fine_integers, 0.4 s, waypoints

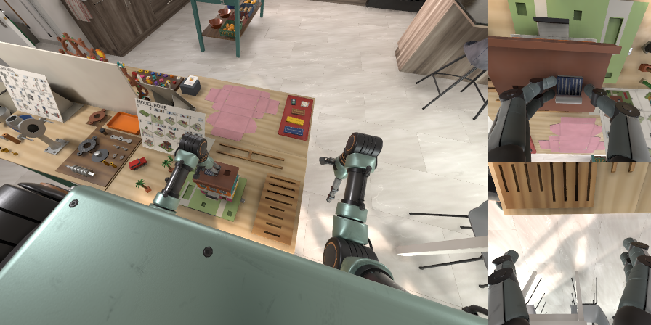R 505 -223 243, -1 0 -100, 100 4 -1, 126, tips 0 -86 139, 12 84 140, -12 85 140. L 427 287 183, 12 1 -99, -1 100 1, 43, tips 0 31 146, 12 -27 145, -12 -30 146. Base. Camera 118 20 888, 49 15 -86, 30 -96 0
50536,-22283,24267,-21717,-22641,47,12610,0,-8597,13877,1152,8427,14030,-1151,8527,14014,42677,28685,18337,-117,30213,111,4256,0,3107,14586,1152,-2714,14533,-1151,-3005,14649,0,0,0

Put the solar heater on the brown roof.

50533,-22289,24287,-21713,-22636,37,12610,0,-8647,13850,1152,8438,14017,-1152,8433,14007,42366,30318,21649,810,30332,145,5364,0,3495,14509,1151,-3509,14626,-1152,-3384,14644,-5,9,0
